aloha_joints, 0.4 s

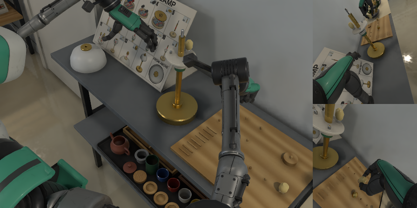R joints 130 69 -108 102 85 -65 29, 571 -309 166, 0 -1 -100, 99 10 0, 8, tips 15 30 124, 15 61 125, 7 45 63, -10 42 57, -22 42 51. L joints 85 26 -47 72 82 -89 -28, 608 92 152, -3 2 -100, -39 92 3, 96, tips 15 36 106, 21 -130 107, 4 -130 108, -12 -130 105, -30 -123 86. Torso joints 202. Base. Camera -13 -540 770, 55 45 -71, 64 -77 1
[1.484, 0.459, -0.812, 1.261, 1.438, -1.550, -0.488, 1.00, 0.015, 0.036, 0.106, 0.021, -0.130, 0.107, 0.004, -0.130, 0.108, -0.012, -0.130, 0.105, -0.030, -0.123, 0.086, 2.264, 1.199, -1.880, 1.782, 1.477, -1.137, 0.512, 0.09, 0.015, 0.030, 0.124, 0.015, 0.061, 0.125, 0.007, 0.045, 0.063, -0.010, 0.042, 0.057, -0.022, 0.042, 0.051, 0.202, 0.000, 0.000, 0.000]

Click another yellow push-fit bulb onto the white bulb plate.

[1.484, 0.460, -0.811, 1.262, 1.438, -1.550, -0.488, 1.00, 0.015, 0.036, 0.106, 0.021, -0.130, 0.107, 0.004, -0.131, 0.108, -0.012, -0.131, 0.105, -0.031, -0.124, 0.084, 2.332, 0.943, -1.842, 1.726, 1.486, -1.265, 0.786, 0.00, 0.017, 0.043, 0.120, 0.017, 0.047, 0.121, 0.007, 0.045, 0.063, -0.011, 0.043, 0.056, -0.021, 0.041, 0.052, 0.202, 0.000, 0.000, 0.000]
